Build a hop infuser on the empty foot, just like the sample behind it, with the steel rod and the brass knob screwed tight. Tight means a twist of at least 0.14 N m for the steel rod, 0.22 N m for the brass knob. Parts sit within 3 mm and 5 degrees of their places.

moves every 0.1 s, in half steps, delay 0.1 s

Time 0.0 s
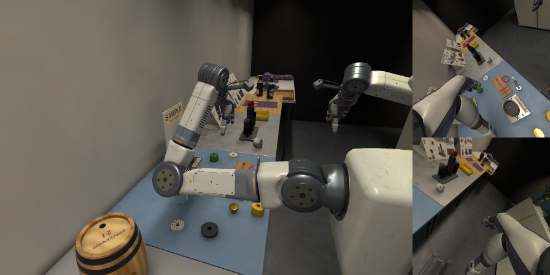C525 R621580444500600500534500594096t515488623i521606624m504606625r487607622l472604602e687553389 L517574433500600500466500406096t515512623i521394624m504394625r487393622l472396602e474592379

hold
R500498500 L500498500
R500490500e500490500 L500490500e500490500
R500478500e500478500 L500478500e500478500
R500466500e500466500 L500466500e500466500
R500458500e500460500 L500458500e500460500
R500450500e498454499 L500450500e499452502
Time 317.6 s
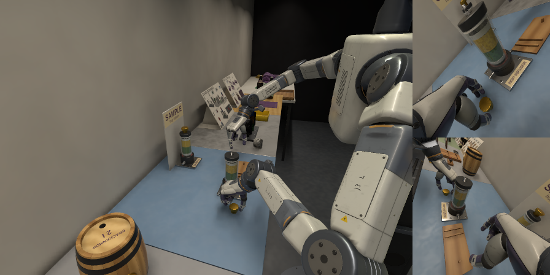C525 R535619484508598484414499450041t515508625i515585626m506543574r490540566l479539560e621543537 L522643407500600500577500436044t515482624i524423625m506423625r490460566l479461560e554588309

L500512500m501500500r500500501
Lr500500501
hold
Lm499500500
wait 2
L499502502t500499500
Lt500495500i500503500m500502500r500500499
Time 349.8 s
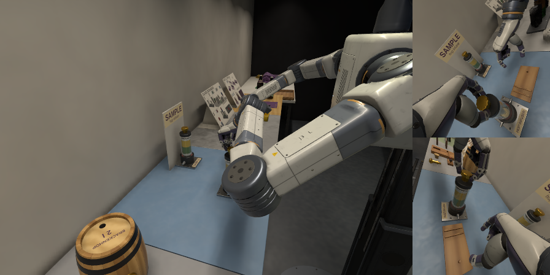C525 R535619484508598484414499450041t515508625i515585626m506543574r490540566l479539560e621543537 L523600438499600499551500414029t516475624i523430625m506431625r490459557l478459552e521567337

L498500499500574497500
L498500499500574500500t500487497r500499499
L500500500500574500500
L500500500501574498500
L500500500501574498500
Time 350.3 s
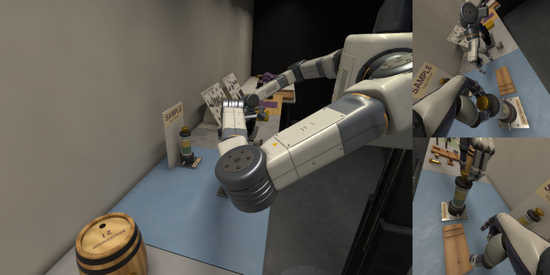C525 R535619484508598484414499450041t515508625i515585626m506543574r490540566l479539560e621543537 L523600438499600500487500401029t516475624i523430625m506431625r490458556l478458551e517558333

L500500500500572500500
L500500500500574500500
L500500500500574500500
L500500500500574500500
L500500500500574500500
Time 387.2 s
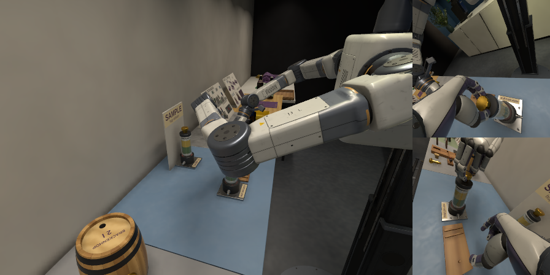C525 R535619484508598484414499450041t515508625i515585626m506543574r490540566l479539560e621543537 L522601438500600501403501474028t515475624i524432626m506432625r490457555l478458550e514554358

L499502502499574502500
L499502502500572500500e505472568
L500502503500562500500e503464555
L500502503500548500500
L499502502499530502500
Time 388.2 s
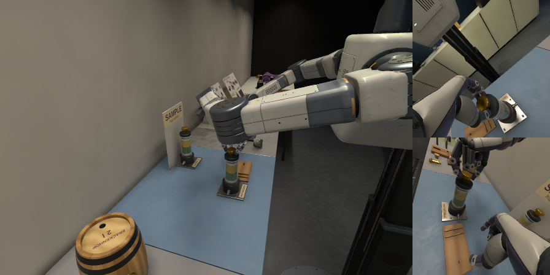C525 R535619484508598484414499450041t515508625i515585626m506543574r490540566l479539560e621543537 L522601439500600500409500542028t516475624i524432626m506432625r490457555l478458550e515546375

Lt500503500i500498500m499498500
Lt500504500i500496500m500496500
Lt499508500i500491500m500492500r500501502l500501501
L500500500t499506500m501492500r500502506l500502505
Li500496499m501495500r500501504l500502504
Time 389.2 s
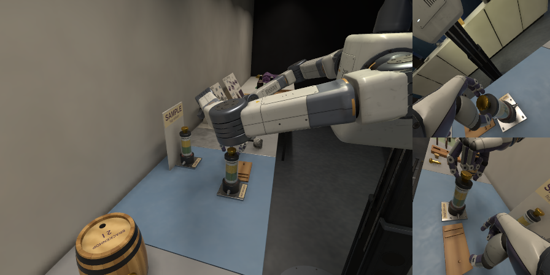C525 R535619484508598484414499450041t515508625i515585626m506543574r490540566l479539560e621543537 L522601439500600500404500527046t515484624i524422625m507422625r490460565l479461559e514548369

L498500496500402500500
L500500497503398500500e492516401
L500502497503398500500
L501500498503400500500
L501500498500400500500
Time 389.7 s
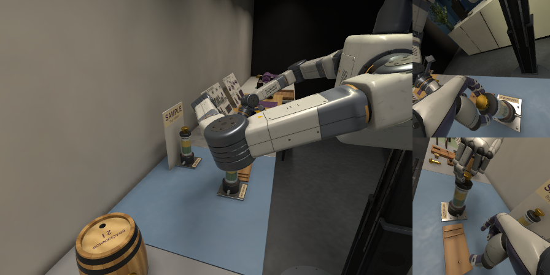C525 R535619484508598484414499450041t515508625i515585626m506543574r490540566l479539560e621543537 L522602438499600500416500445046t515484624i524423626m507422625r490460566l479461559e512551346

L501498498500400500500
L503498500503402500500
L506498502503404500500e524540457
L506500502502404501500e531562476
L502502501500404500500
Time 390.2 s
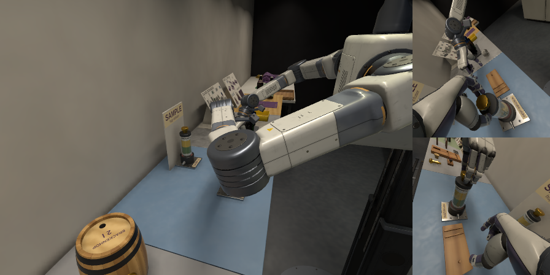C525 R535619484508598484414499450041t515508625i515585626m506543574r490540566l479539560e621543537 L523601438500600500488500401046t515484624i524423626m507423625r490460566l479461559e516557333

L500500500502402501500
L502498501502402501500
L500498503500408503500
L500498503499424502500
L500498503499448502500
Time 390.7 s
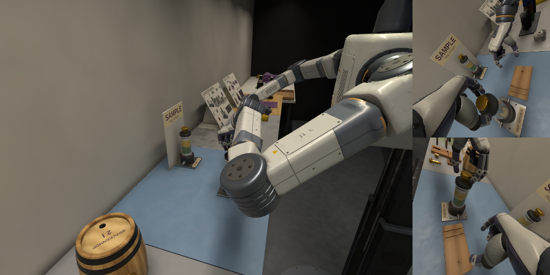C525 R535619484508598484414499450041t515508625i515585626m506543574r490540566l479539560e621543537 L523601438500600500565500424046t515484624i524423626m507423625r490460566l479461559e521569340

L500500500499476502500
hold
hold
Lt500490500i500511500m500511500
L502500501t500488500i500512500m500512500
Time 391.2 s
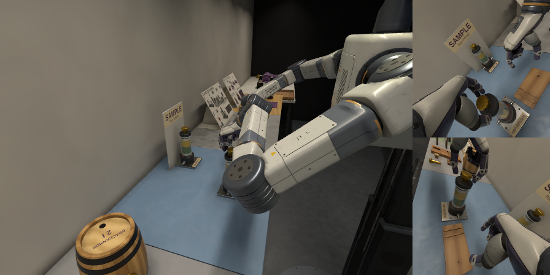C525 R535619484508598484414499450041t515508625i515585626m506543574r490540566l479539560e621543537 L523601438499600500577501436046t515484624i524423626m507423625r490460566l479461559e522571343

Lt500496500i500504500m500504500
Lt500498499i499501499m499500499r500500499
Lt501490497i499504498m499503497r500500497l500500498
Lt501483496i499508498m500508497
Li499509498r500500497l501500497
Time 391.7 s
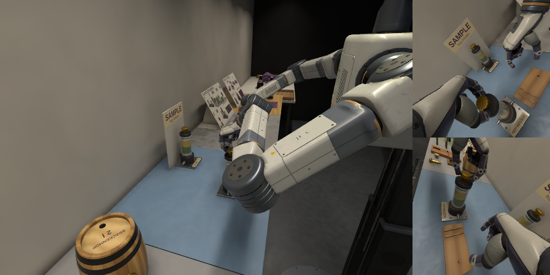C525 R535619484508598484414499450041t515508625i515585626m506543574r490540566l479539560e621543537 L523601439499600500577500436030t515475623i524430625m506430624r490460564l479461558e522571343

Lt501484496i499511498m500509498r500500497
Lt501484496m499510498r500500497l501499498
Lr500500497l500500498
Lm500509497r500500497l500500498
L500500500500502500500
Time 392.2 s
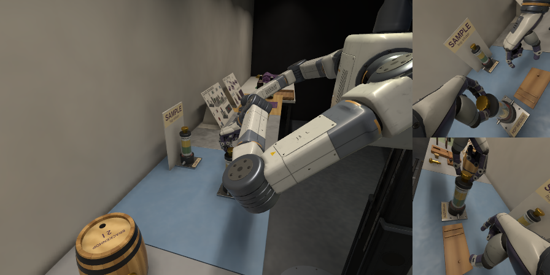C525 R535619484508598484414499450041t515508625i515585626m506543574r490540566l479539560e621543537 L523601439499600500577501436028t515474624i524431625m506431625r490460560l479460555e522571343

L500500500500514500500t502483496r500499498l500499498
L501500498500528500500
L501500498500548500500
L501500498498564499500t500483495r499499499l500499499
L501500498500572500500e483458459
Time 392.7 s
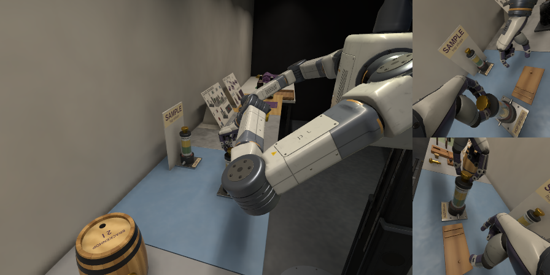C525 R535619484508598484414499450041t515508625i515585626m506543574r490540566l479539560e621543537 L523601438499600499559500419028t517474624i524431625m506431625r490459558l479459552e520566337

L501502498501574498500
L500502500501574498500t498483495r500499499l500500499
L500502500501574498500
L500502500500574500500
L500502500500572500500
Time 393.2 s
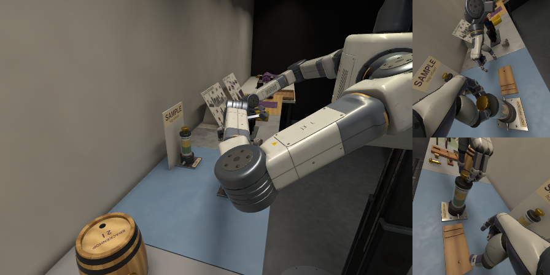C525 R535619484508598484414499450041t515508625i515585626m506543574r490540566l479539560e621543537 L523601438499600500497500400028t517474624i524431625m506431625r490458556l478459551e516557333

L499500502500556500500
L500500500501538498500
L500500500500500500500t495483495m501507498r500499500
hold
hold
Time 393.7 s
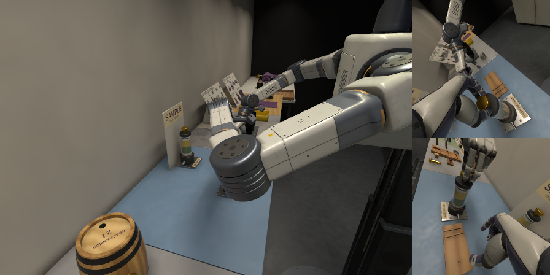C525 R535619484508598484414499450041t515508625i515585626m506543574r490540566l479539560e621543537 L523601438499600500470500405028t518474624i524431625m506432625r490457556l478459551e515555335

hold
Lt495483495
hold
hold
hold
hold
hold
hold
hold
Lt494483495
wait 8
Lt494477492i498513496m500510496
Lt495473490i498515495m500512495
hold
Lt495472490
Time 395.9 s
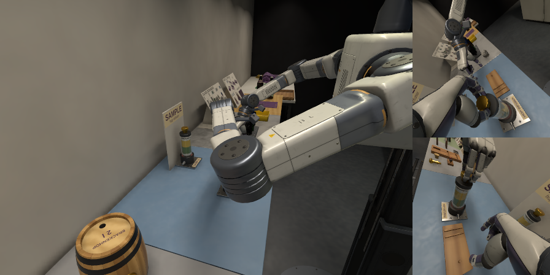C525 R535619484508598484414499450041t515508625i515585626m506543574r490540566l479539560e621543537 L523601438499600500471500404027t516474624i525432625m506432625r490457556l478459551e515555334

L500500500500502500500m500512496
L499500502500506500500
L499500502500510500500
L499500502500512500500
L499500502500512500500
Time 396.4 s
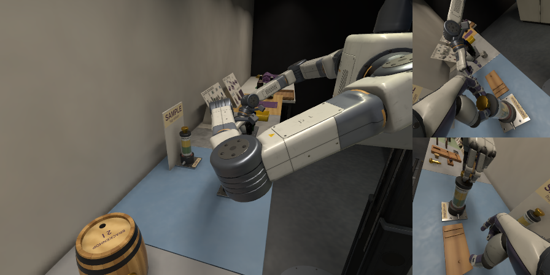C525 R535619484508598484414499450041t515508625i515585626m506543574r490540566l479539560e621543537 L523601438499600500466500406027t516474624i525432625m506431625r490457556l478459551e515555335

L499500502500512500500
L499500502500510500500
L499500502500508500500
L499500502500506500500
hold
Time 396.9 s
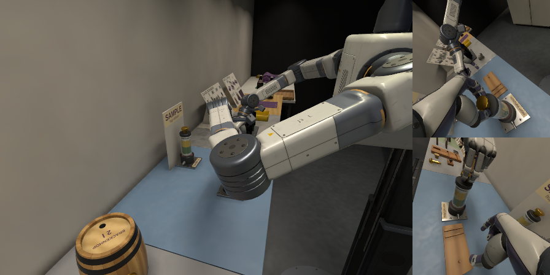C525 R535619484508598484414499450041t515508625i515585626m506543574r490540566l479539560e621543537 L523601438499600500460500408027t516474624i525432625m506431625r490457556l478459551e515555336

L500500503500504500500
L500500503500506500500
hold
L499500502501504498500
L500500500500506500500
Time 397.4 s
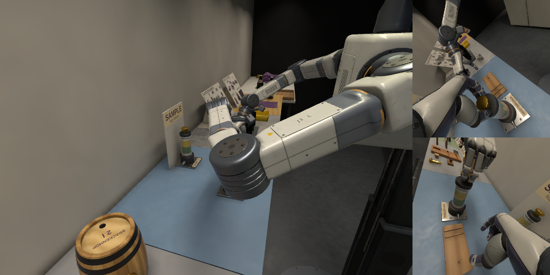C525 R535619484508598484414499450041t515508625i515585626m506543574r490540566l479539560e621543537 L523601438499600500458500409027t516474624i525432625m506432625r490457556l478459551e515555336

L502500501500506500500
hold
L500500503500504500500
L500500503500506500500
L500500503500510500500
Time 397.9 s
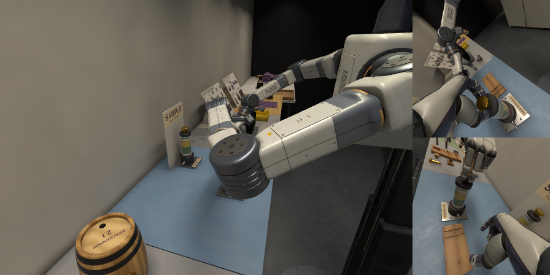C525 R535619484508598484414499450041t515508625i515585626m506543574r490540566l479539560e621543537 L523601438499600500455500411027t516474624i525432625m506432625r490457556l478459551e515555337

L500500503500510500500
L500500503500508500500
L502500501501506498500
L502500501501506498500
hold
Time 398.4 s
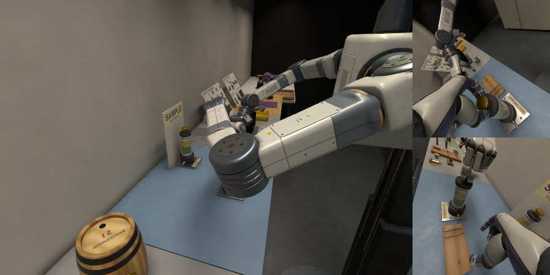C525 R535619484508598484414499450041t515508625i515585626m506543574r490540566l479539560e621543537 L523601438499600501450500413027t516474624i525432625m506432625r490457556l478459551e515555338

L500500503500506500500
hold
L502500501500506500500
hold
L500500503500506500500
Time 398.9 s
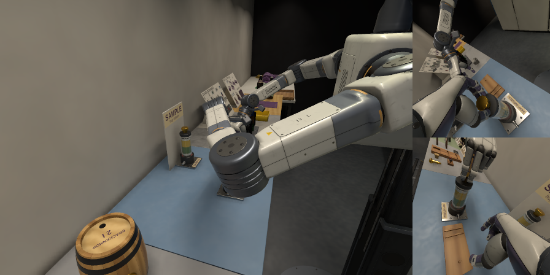C525 R535619484508598484414499450041t515508625i515585626m506543574r490540566l479539560e621543537 L523601438499600501448500415027t516474624i525432625m506432625r490457556l478459551e514555338

hold
L502500501500506500500
hold
L500500503500504500500
L499500502500506500500
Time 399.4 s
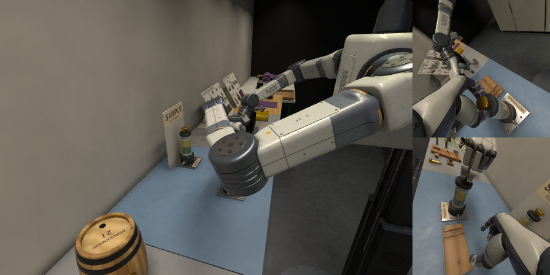C525 R535619484508598484414499450041t515508625i515585626m506543574r490540566l479539560e621543537 L523601438499600501446500416027t516474624i525432625m506432625r490457556l478459551e514555339

hold
L499500502500506500500
hold
L499500502500504500500
L500500500500506500500t494472489i497514496
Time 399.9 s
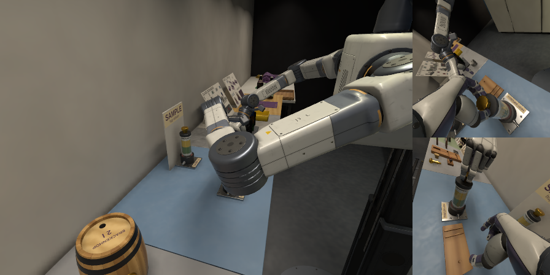C525 R535619484508598484414499450041t515508625i515585626m506543574r490540566l479539560e621543537 L523601438499600501443500418027t516474624i525432625m506432625r490457556l478459551e514555339

hold
L499500502500498500500
hold
hold
hold
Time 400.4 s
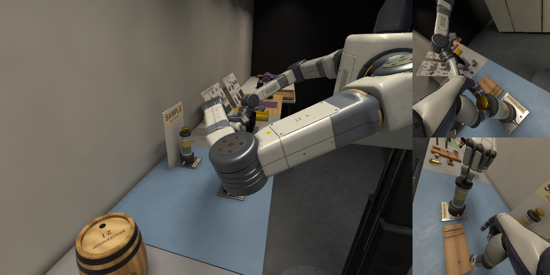C525 R535619484508598484414499450041t515508625i515585626m506543574r490540566l479539560e621543537 L523601438499600501444500417027t515474624i524432625m506431625r490457556l478459551e514555339

hold
L499500502
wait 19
L499500502500506500500
L497500503500510500500
L497500503500512500500
L497500503500512500500
L497500503500512500500
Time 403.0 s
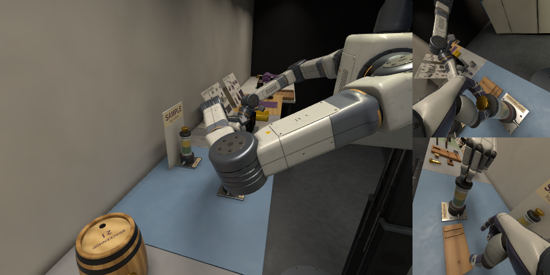C525 R535619484508598484414499450041t515508625i515585626m506543574r490540566l479539560e621543537 L523601438499600501439500420027t515474624i523432625m506431625r490457556l478459551e514555340

L497500503500512500500
hold
L499500502500506500500
L499500502500506500500
hold
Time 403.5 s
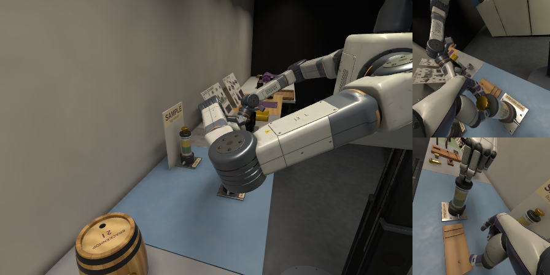C525 R535619484508598484414499450041t515508625i515585626m506543574r490540566l479539560e621543537 L523601438499600501435500424027t515474624i523432625m506431625r490457556l478459551e514555342

L499500502499506502500
hold
L499500502500506500500
hold
L499500502500506500500
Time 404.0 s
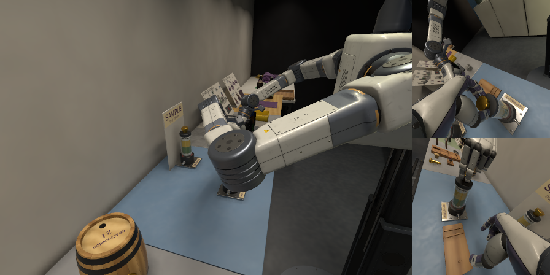C525 R535619484508598484414499450041t515508625i515585626m506543574r490540566l479539560e621543537 L523601438499600501432500426027t515474624i523432625m506431625r490457556l478459551e514555342

hold
L500500503500506500500
L500500503500506500500
L499500502500508500500
L499500502500510500500
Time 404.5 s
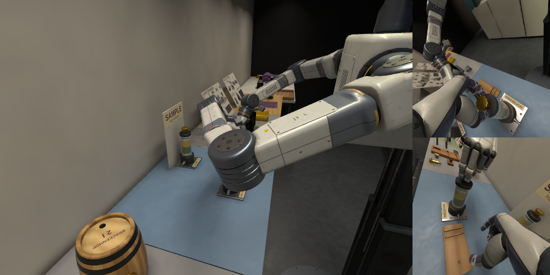C525 R535619484508598484414499450041t515508625i515585626m506543574r490540566l479539560e621543537 L523601438499600501430500428027t515474624i523432625m506431625r490457556l478459551e514555343

L499500502500512500500
L499500502500512500500t493472490
L499500502500512500500
L499500502499512502500
hold
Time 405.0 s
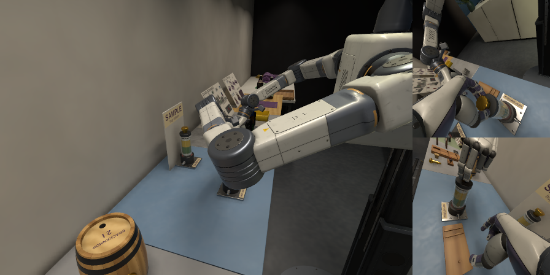C525 R535619484508598484414499450041t515508625i515585626m506543574r490540566l479539560e621543537 L523601438499600501424500435028t515474624i523432625m506431625r490457556l478459551e514555345

L497500500500504500500
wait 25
Lt496481494i499510498m500509497
Lt498494498i500503499m500503499
Lt500501500i500499500m500499500
Lt499503500i500497500m500497500
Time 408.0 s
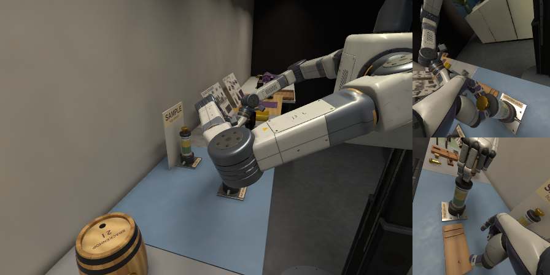C525 R535619484508598484414499450041t515508625i515585626m506543574r490540566l479539560e621543537 L522601438499600501423500436030t516475624i524430625m505430625r490457556l478459551e514555345

Lt499506500i499495500m500495500
Lt499516500i499485500m501484500r500502504l501502503
Lt500514500i500486500m501488500r500501503l501502505
Lt500508500i500493500m501493500r500502507l500501504
Ll500500502
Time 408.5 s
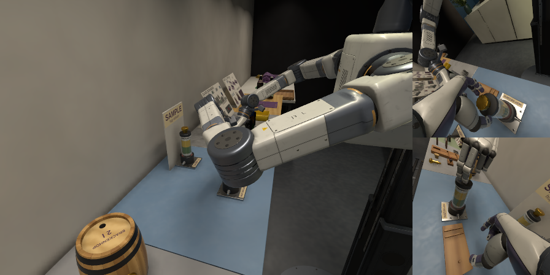C525 R535619484508598484414499450041t515508625i515585626m506543574r490540566l479539560e621543537 L522601438499600501423500437059t515490624i523415626m506416625r490459560l479461555e514555345

Li500502500r500501505l500500502
Lr500500502
Lr500500502l500500502
L500498500l500500502
L500488500
L500474500t500501500i500499500m500499500
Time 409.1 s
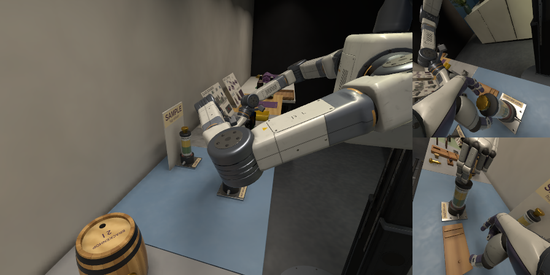C525 R535619484508598484414499450041t515508625i515585626m506543574r490540566l479539560e621543537 L522601438499600501423500437058t515490624i523417626m506416625r490460566l478461558e514555345

L501462498l501500501
L501458498t500502500i500498500m500498500
L503458497500496500500
L503462497500492500500e492478491
L501468493500482500500
